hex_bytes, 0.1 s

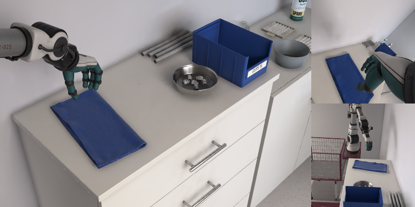R -199 658 892, 0 100 0, 43 0 90, 40, tips 15 20 124, 21 74 125, 4 75 125, -13 75 122. Camera 1783, 0 62 78, 100 0 0

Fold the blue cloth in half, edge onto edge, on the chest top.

done
